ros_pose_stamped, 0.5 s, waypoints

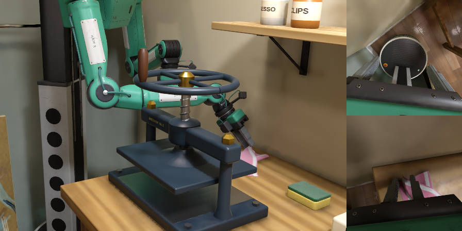R 636 -150 829, 63 -1 -78, 56 -69 46, 26. L 309 46 905, 0 0 -100, 0 -100 0, 110. Camera 648 -1525 1306, -19 94 -27, 98 21 3
right_pose: {position: {x: 0.6360, y: -0.1495, z: 0.8289}, orientation: {x: 0.868, y: 0.370, z: 0.304, w: 0.135}}
right_gripper: {position: 0.0263}
left_pose: {position: {x: 0.3094, y: 0.0459, z: 0.9052}, orientation: {x: -1.000, y: 0.000, z: 0.001, w: 0.001}}
left_gripper: {position: 0.1100}

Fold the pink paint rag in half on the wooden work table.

right_pose: {position: {x: 0.6254, y: -0.1622, z: 0.8769}, orientation: {x: 0.915, y: 0.258, z: 0.285, w: 0.126}}
left_pose: {position: {x: 0.3095, y: 0.0458, z: 0.9051}, orientation: {x: -1.000, y: 0.000, z: 0.001, w: 0.001}}
